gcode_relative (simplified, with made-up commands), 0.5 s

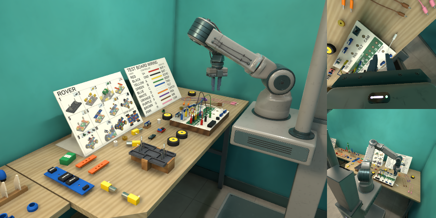R 400 -210 162, -4 3 -100, -71 -70 1, 22. Base. Camera -73 1168 609, 47 -80 -38, -85 -52 2

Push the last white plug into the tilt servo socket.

G91 G1 X-15.3 Y-26.1 Z-37.6 A-9.1 B-8.3 C-15.1 S22.5
